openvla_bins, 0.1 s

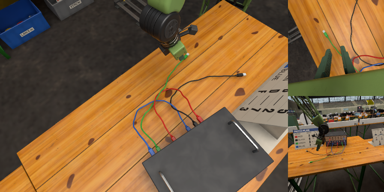R 144 -164 726, 41 19 89, 47 79 -39, 27. Base. Camera 726, -4 -42 -91

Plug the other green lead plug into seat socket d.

128 128 128 128 128 128 66 121 106 135
